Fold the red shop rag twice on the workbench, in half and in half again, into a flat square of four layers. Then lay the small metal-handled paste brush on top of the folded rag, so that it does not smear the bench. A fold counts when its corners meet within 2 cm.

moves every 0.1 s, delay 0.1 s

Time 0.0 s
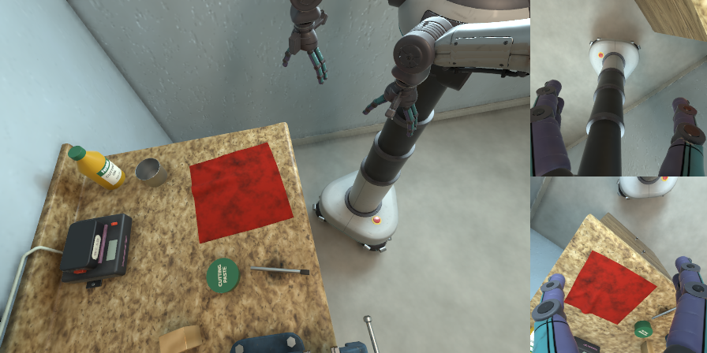C561 R510601369500600500579500438083t500450596i508549597m492549597e550520377 L552614340500600500421500562083t500550596i508451597m492451597e590549305

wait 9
R500500499500502500500 L501500500
R497501492499513501500t500504500i500496500m500496500e496501499 L503500498
R494501484498525501500t500507500i500493500m500493500e492501499 L506500495
R493502481497530501500t500510497i500490497m500490497e491502498 L508499494
R492502481497531501500t500510493i500490493m500490493e492502497 L508499494
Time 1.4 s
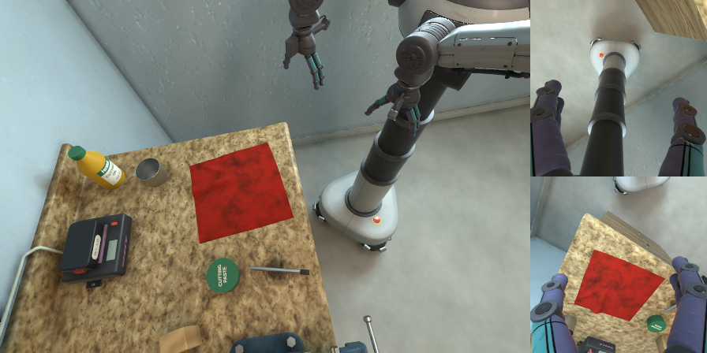C561 R509601366499600499565500424080t500454596i508545597m492545597e548520377 L553614339500600500421500562083t500550596i508451597m492451597e591549304

R492502481497531502500t500509492i500490491m500490491e492503496 L508500494
R492502481497532502500t500509490i500490490m500490490e493503495 L508500494
R493502481497532501500t500509493i500490493m500490493e494504494 L508499494
R493501481497531501500t500510496i500490496m500490496e495505494 L508500494
R493501481497531501500t500508499i500490499m500490499e495505493 L507500494
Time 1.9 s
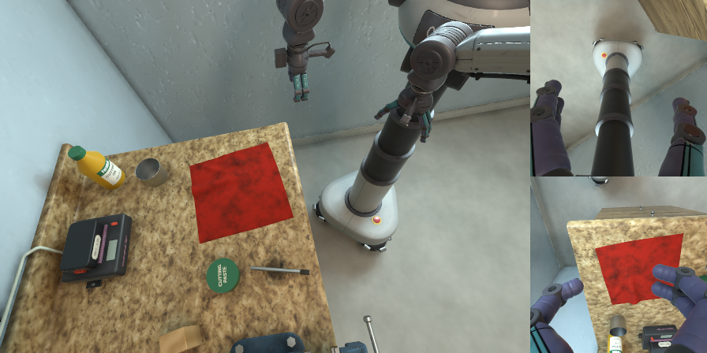C561 R504603355494600495512496401047t500470586i508528586m492528586e544522374 L558614335500600500421500562083t500550596i508451597m492451597e596548301

R492502481497531502500t500509500i500495500m500495500e495506492 L508500494
R492502481497531502500t500507500i500495500m500495500e496507491 L508500494
R493502481497532501500t500506498i500497498m500497498e496508491 L508500494
R493502481497532501500t500497500i500499500m500499500e496508490 L507499494
R492502481497531502500t500499500i500499500m500499500e496509490 L507499494
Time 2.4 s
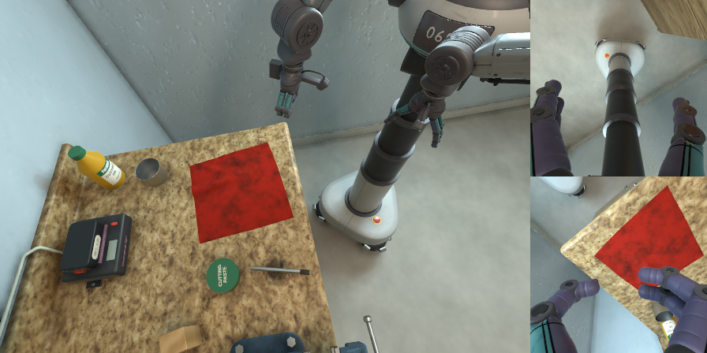C561 R500604344489599495454490411026t500481584i508518585m492518585e542526369 L562614332500600500421500562083t500550596i508451597m492451597e601548299

R492502481496531502500t500499500i500498500m500498500e495508491 L508500495
R493502481495531501500t500509496i500492497m500492497e493508493 L508500494
R493501481493531500500t500502500i500499500m500499500e492508494 L508500494
R492502481492531500500i500502501m500502501e492508495 L508500494
R492502481492530500500e491508495 L508499494
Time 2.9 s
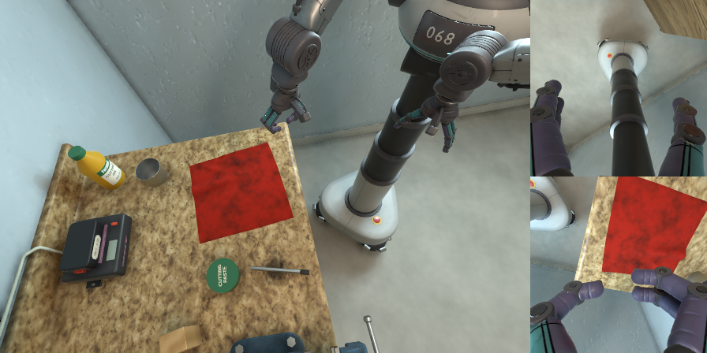C561 R496605333484599495413483453018t500485582i508514583m492514583e538531364 L566614329500600500421500562083t500550596i508451597m492451597e606548297

R493502481492530500500e492509495 L508500494
R493502481493531501500e493509494 L507500494
R492501482493531501500e493510494 L508499495
R492501481492530500500e493512493 L508500495
R493502481492530500500e495514492 L508500494
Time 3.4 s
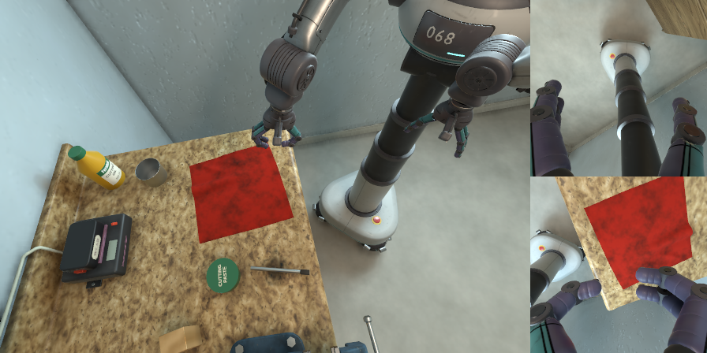C561 R491606323479597491403480510024t500482584i508517585m492517585e534536361 L571614325500600500421500562083t500550596i508451597m492451597e611548295

R493502481492531500500e496515490 L508500494
R492502481492531501500e496516490 L508500494
R492502481492531501500e494518491 L507499494
R493502481492530500500e494521491 L507499494
R492502481492530500500e495525490 L508500494
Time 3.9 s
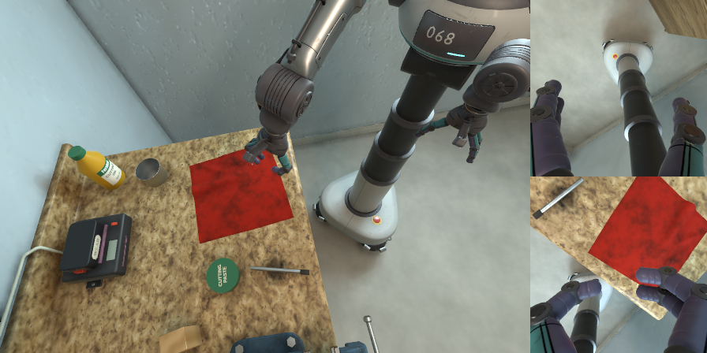C561 R487607312473596491425485565024t500482584i508517585m492517585e531545356 L575614322500600500421500562083t500550596i508451597m492451597e617549294

R493501482493529500500e494527490 L508500495
R497501489496518500500 L505500497
hold
hold
hold
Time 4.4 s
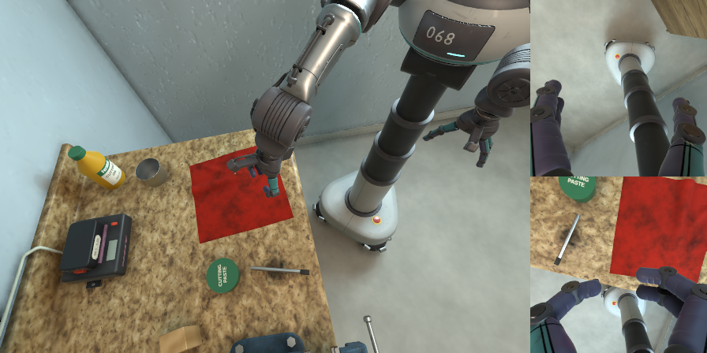C561 R485608305470595493455493589024t500482584i508517585m492517585e529555352 L578614320500600500421500562083t500550596i508451597m492451597e622550293

hold
R500502500e500503500 L500502500e500503500
R500507500e500508500 L500507500e500508500
R500513500e500513500 L500513500e500513500
R500518500e500517500 L500518500e499517500
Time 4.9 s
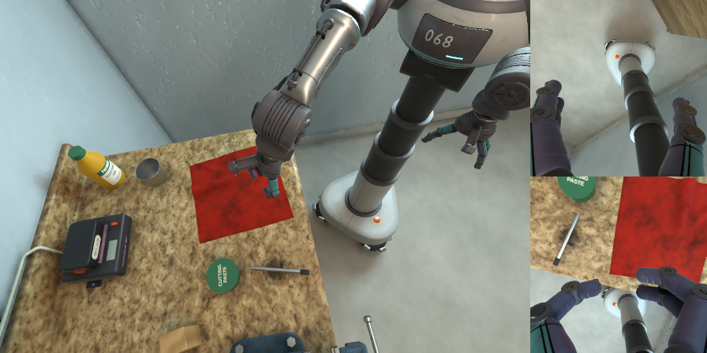C561 R485610305470595493455493589024t500482584i508517585m492517585e529557352 L578616320500600500421500562083t500550596i508451597m492451597e621551293

R500522501e500520500 L500523501e498520500
R500524501e500522500 L500524501e498522500
R500522500e500522500 L500522500e500522500
R500520500e500521500 L500520500e501521500
R500521500e500521500 L500521500e500522500
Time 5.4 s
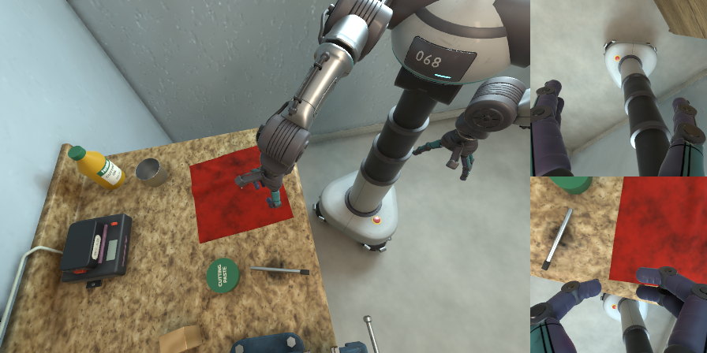C561 R485624305470595492455493589024t500482584i508517585m492517585e529570352 L578630320500600500421500562083t500550596i508451597m492451597e621565293

R500520500e500520500 L500520501e500521500
R500520501e500519500 L500519500e500520500
R500519501e500519500 L500519500e501519500
R500519500e500520500 L500520500e500520500
R500518500e500519500 L500519501e500519500
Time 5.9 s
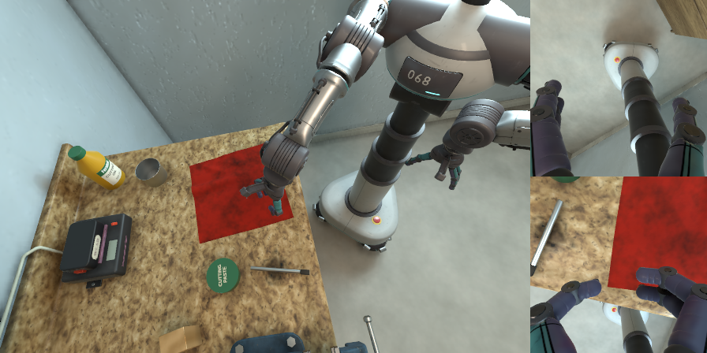C561 R484634305470595493455493589024t500482584i508517585m492517585e529579352 L578640320500600500421500562083t500550596i508451597m492451597e621574293

R500519500e500519500 L500519500e500519500
R500518500e500518500 L501518500e501518500
R500517500e501517500 L501516500e501517500
R500516501e501516500 L500515500e500516501
R501516501e500517501 L500516501e500517501
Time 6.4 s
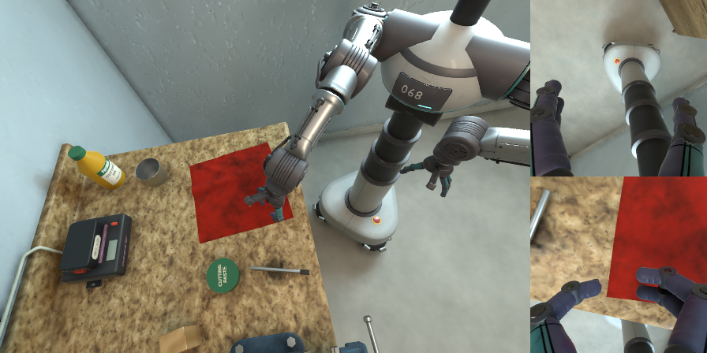C561 R484644305470595493455493589024t500482584i508517585m492517585e529589352 L578650320500600500421500562083t500550596i508451597m492451597e621584293

R501520500e500520500 L500520501e500521500
R500521500e500521500 L500521500e500521500
R500519500e500520500 L500520500e500520500
R500516500e500518501 L500516500e501519501
R500512500e500515501 L500512501e503516501
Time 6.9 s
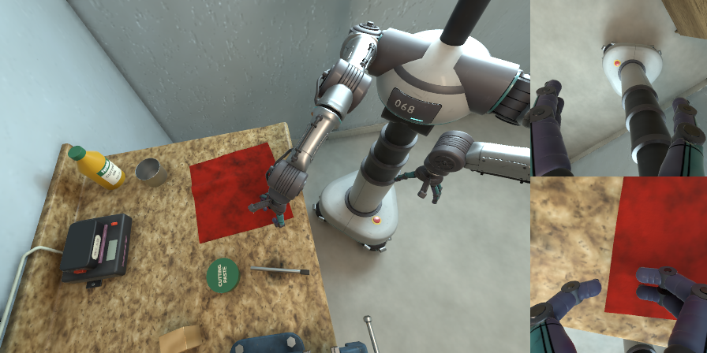C561 R485655305470595493455493589024t500482584i508517585m492517585e529600352 L578661320500600500421500562083t500550596i508451597m492451597e621594293

R500506500e501509501 L500506500e502509501
hold
hold
hold
hold
hold
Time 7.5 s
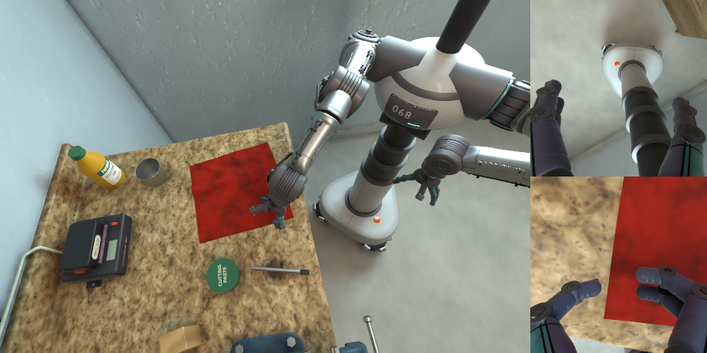C561 R485657305470595492455493589024t500482584i508517585m492517585e529604352 L578663320500600500421500562083t500550596i508451597m492451597e622599293

R500509500t500501500i500499500m500499500
R500517500
R500518500
R500514500
R501510500
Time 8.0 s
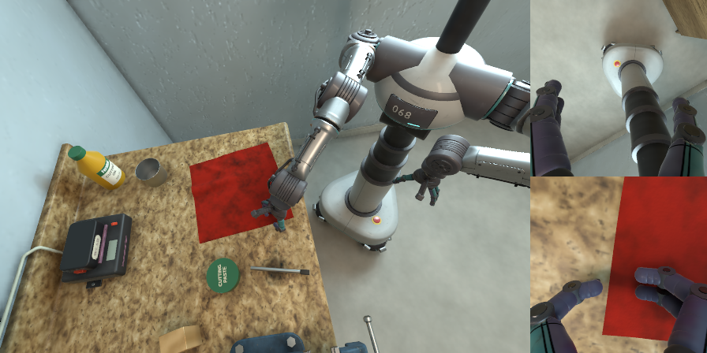C561 R484664305470595493455493589022t500483584i508517585m492517585e528608352 L578663320500600500421500562083t500550596i508451597m492451597e622599293

R500507500
R500504500
hold
hold
R500501501500499500500t500503500i500497500m500497500
R500501502500498500500t500504500i500495500m500495500
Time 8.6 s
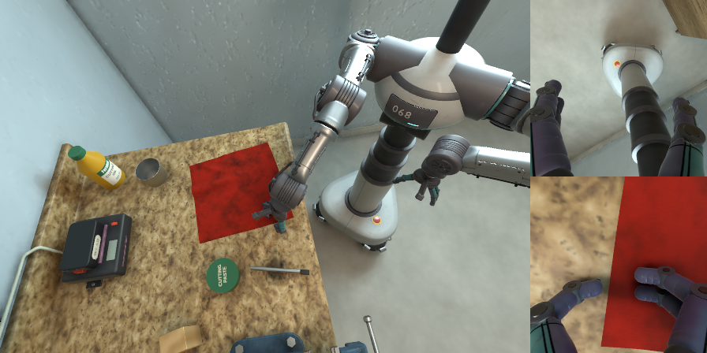C561 R485666305470595492454493589021t500483584i508516585m492516584e528609351 L578663320500600500421500562083t500550596i508451597m492451597e622599293

R500501502501496501500t500504500i500495500
R499501502502494501500t500503500i500495500m500496501
R499501503503492501500t500502500i500495500m500496501
R499501503503492500500t500502500i500495500m500496501
R499501503501495500500t500503501i500495500m500496501 L500500501
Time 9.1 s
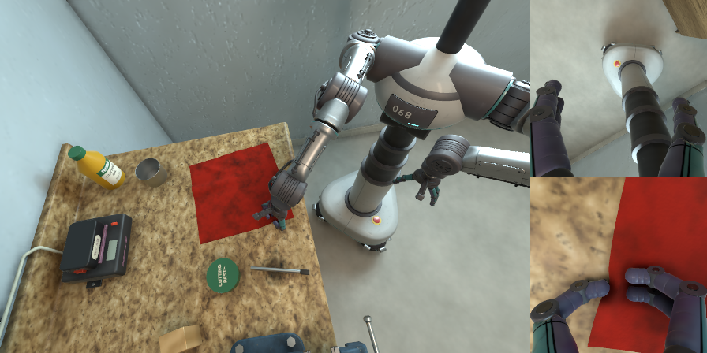C561 R484666306470595493446489583010t500488583i508509585m492509584e528607352 L578663320500600500421500562083t500550596i508451597m492451597e622599293

R499501503500498500500t500503501i500495500m500496501
R498500503t500504501i500495500m500496501
R498500503t500504500i500495500m500496501
Rt500504500i500495500m500496501
Rt500504500i500495500m500496501
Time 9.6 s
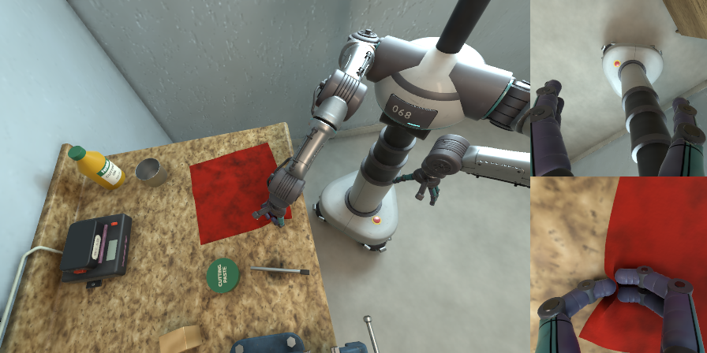C561 R484666307470595492443489582000t500493584i508503585m492503584e528606352 L578663320500600500421500562083t500550596i508451597m492451597e621599293

Rt500505499i500495499m500496501
R500500501t500501499m500496501
R501498504t500503498i500497498m500499500
R503495507t500506496i500495497m500497498
R503491509t500509494i500494495m500496496
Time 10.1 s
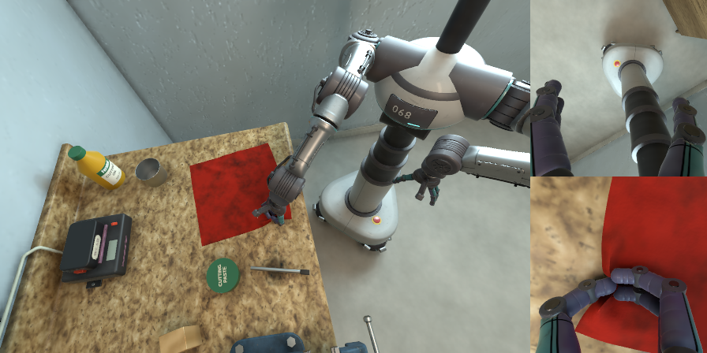C561 R484664309470595492443489582000t500493585i508500586m492501585e529603353 L578663320500600500421500562083t500550596i508451597m492451597e621599293

R502489512500502499500
R499488516500504497500
R496487520501505495500
R494486524501507494500
R493487528500508493500
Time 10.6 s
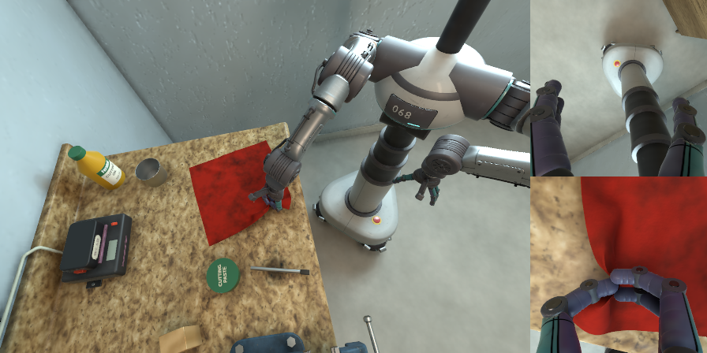C561 R483659317475597494448491585000t500494585i508500585m492501584e529596356 L578663320500600500421500562083t500550596i508451597m492451597e621599293

R492489532500509492500
R491491535501510491500
R491495537501511491500
R491498538501511491500
R490499539501511491500
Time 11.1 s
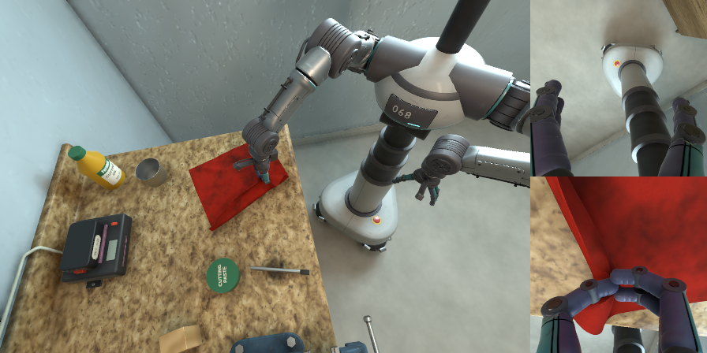C561 R478654338492600499466498594000t500494585i508500585m492501584e522586367 L578663320500600500421500562083t500550596i508451597m492451597e621599293

R491499536501511491500
R495500522500507495500
hold
hold
hold
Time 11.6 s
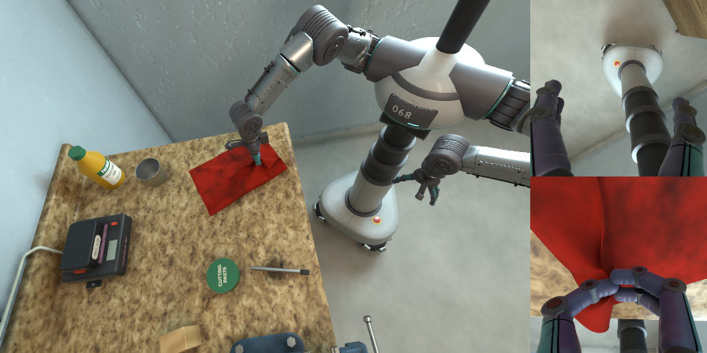C561 R476654347500600500476500597000t500494585i508500585m492501584e518584372 L578663320500600500421500562083t500550596i508451597m492451597e621599293

hold
hold
hold
hold
hold
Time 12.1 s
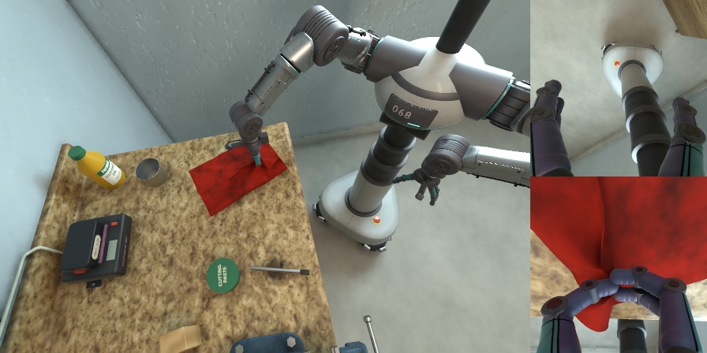C561 R476654347499600500476500597000t500494585i508500585m492501584e518584372 L578663320500600500421500562083t500550596i508451597m492451597e621599293

hold
hold
R496501513500492499500
R493503525500485500500
R492504529500482500500
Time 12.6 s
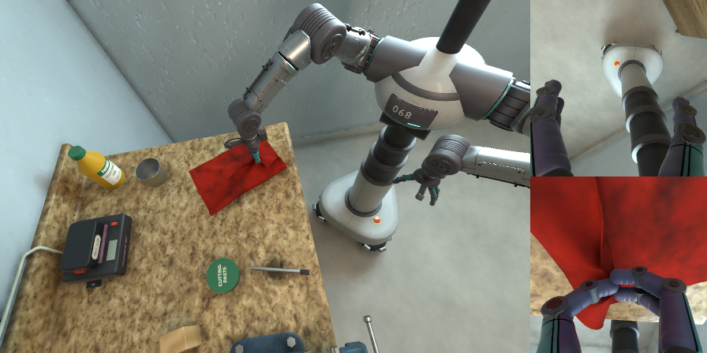C561 R474655353500600500465500594000t500494585i508500585m492501584e516583376 L578663320500600500421500562083t500550596i508451597m492451597e621599293

R492504528500482500500
R492506526500485500500
R492509523500489500500
R492512519500494500500
R493514515
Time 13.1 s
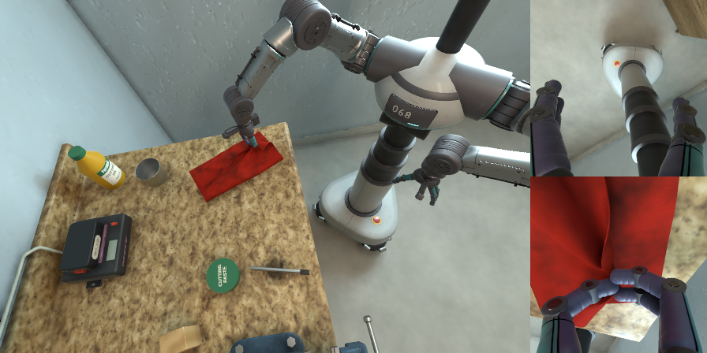C561 R470659365500600500444500583000t500494585i508500585m492501584e512583383 L578663320500600500421500562083t500550596i508451597m492451597e621599293

R495513510
R498511505
R499506502
hold
R500500500
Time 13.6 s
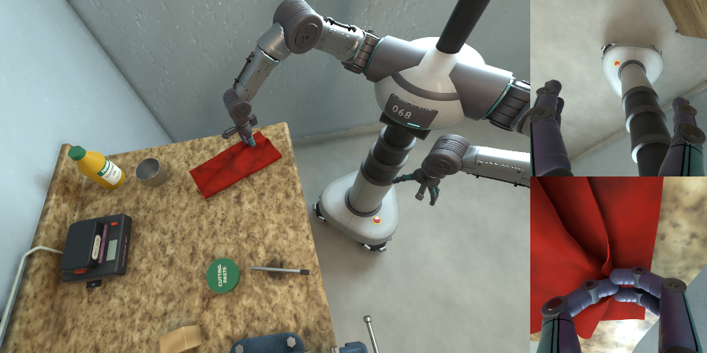C561 R468664369500600500443500582000t500494585i508500585m492501584e508586385 L578663320500600500421500562083t500550596i508451597m492451597e621599293

hold
Rt500507495
Rt500502496i500500498m500501499
Rt500494499i500510500m500510501
Rt500488499i500516500m500515501
Rt500488501i500517501m500515501
Ri500511500
Rt500497500i500505500m500504500
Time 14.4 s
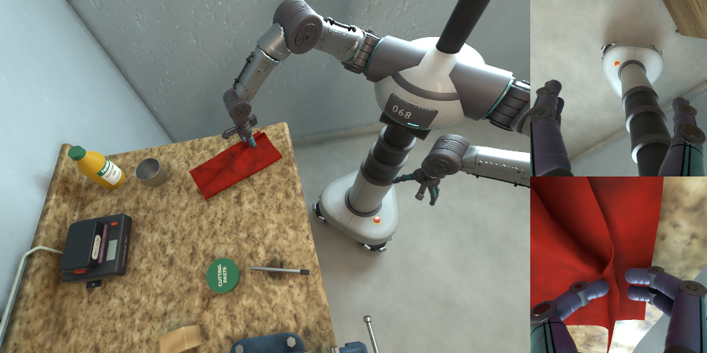C561 R468664369500600500443500582019t500484584i508515585m492515585e508586385 L578663320500600500421500562083t500550596i508451597m492451597e621599293

Rt500499500
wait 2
R500499500
hold
R500498500
R501497500
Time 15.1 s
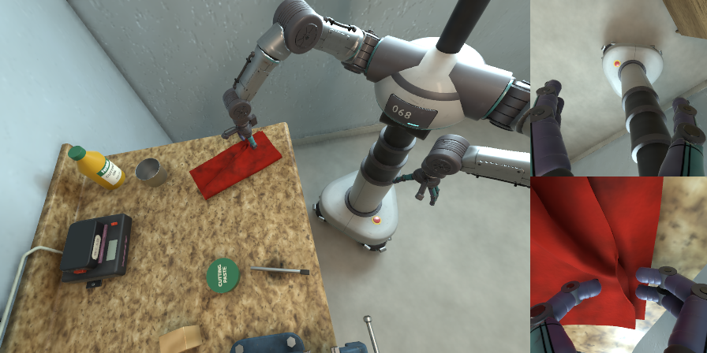C561 R468664368500600500443500582024t500482584i508517585m492517585e508586385 L578663320500600500421500562083t500550596i508451597m492451597e621599293

R501496500
R500497500
hold
hold
R498490499
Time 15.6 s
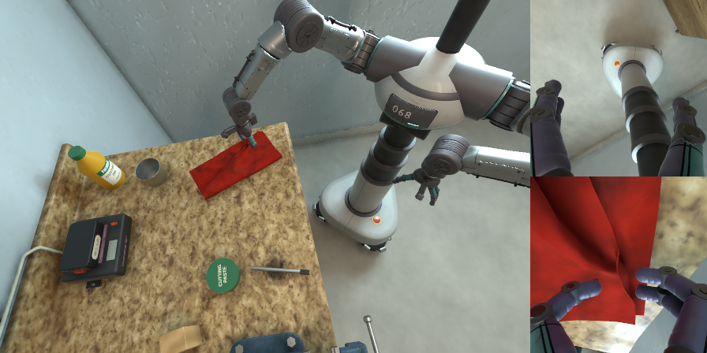C561 R468663368500600500443500582024t500482584i508517585m492517585e508585385 L578663320500600500421500562083t500550596i508451597m492451597e621599293

R494480496500499501500
R486478489498497505500
R478481481496496509500
R472486476494495512500
R469491474493494513500
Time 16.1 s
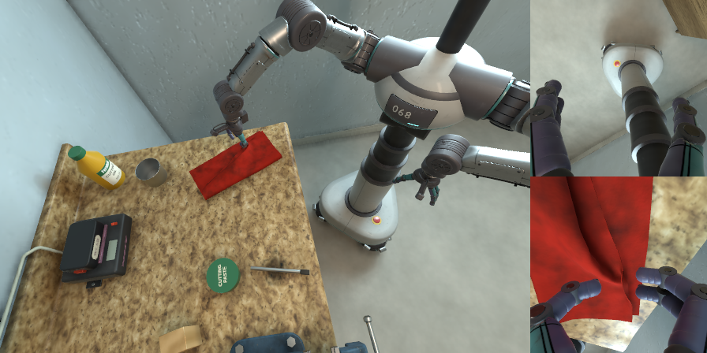C561 R460653362491599495440498580024t500482584i508517585m492517585e509584385 L578663320500600500421500562083t500550596i508451597m492451597e621599293

R468497475494494512500
R469502475495495511500
R469505476495495511500
R471506478495495510500
R482504487496497506500
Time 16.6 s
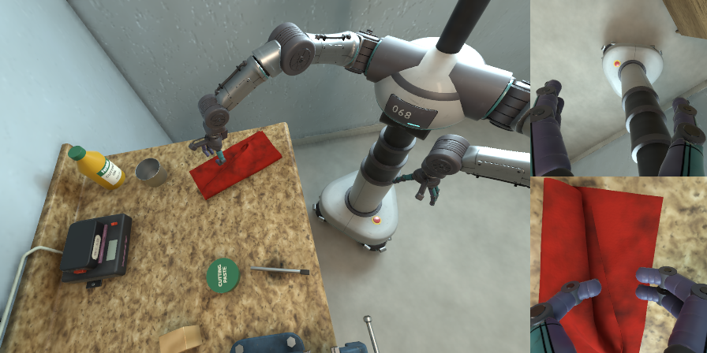C561 R443653348471594483433492573024t500482584i508517585m492517585e504595380 L578663320500600500421500562083t500550596i508451597m492451597e621599293

R494501496
hold
hold
R502505501502493498500t500501500i500499500m500499500
R505511502504485496500
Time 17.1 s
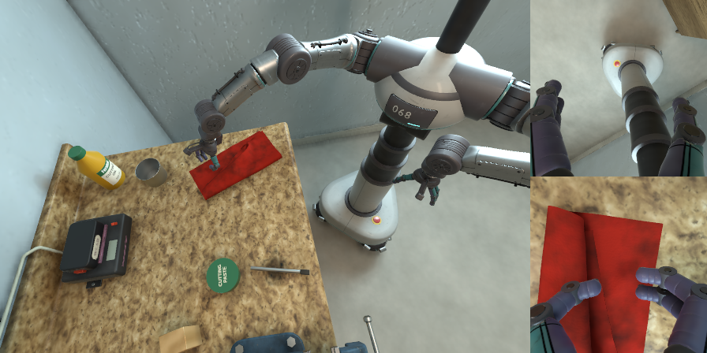C561 R440655346470593480429492569024t500482584i508517585m492517585e501601379 L578663320500600500421500562083t500550596i508451597m492451597e621599293

R506513502504483496500
R506513502503484496500
R505512500503487497500
R505511499502492498500
R505509497
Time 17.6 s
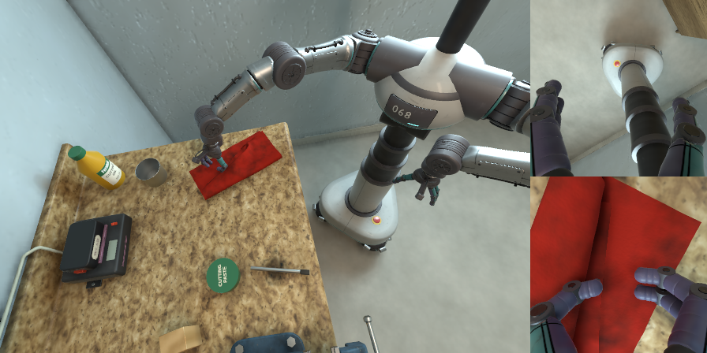C561 R443661346481596479413493549022t500483584i508517585m492516585e499606380 L578663320500600500421500562083t500550596i508451597m492451597e621599293

R506507496
R506506495500500500500
R505504496
R503502497
hold
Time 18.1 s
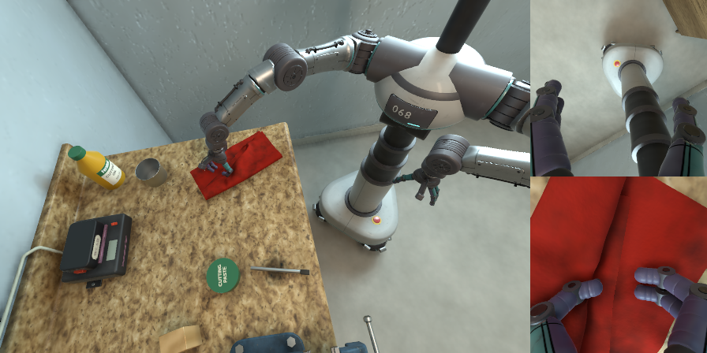C561 R446665344482596479412494548022t500483584i508517585m492516585e500606379 L578663320500600500421500562083t500550596i508451597m492451597e621599293

hold
hold
R501500500500499500500t500503500i500496500m500496500
R502500499501497500500t500504500i500495500m500495500
R502500499501495501500t500504500i500495500m500495500
R502500498501494502500t500503500i500495500m500495500
